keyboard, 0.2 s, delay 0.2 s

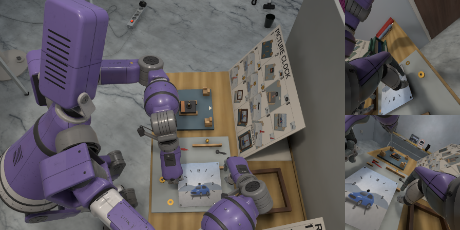R 149 985 337, -16 98 12, -3 -12 99, 8, tips 15 31 124, 16 63 125, 6 44 74, -10 40 66. L -32 976 333, 15 99 7, -5 -6 100, 8, tips 15 -31 124, 16 -63 125, 6 -44 75, -10 -40 66. Base. Camera 1043, -3 86 50, 100 4 0

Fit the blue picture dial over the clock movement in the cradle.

-
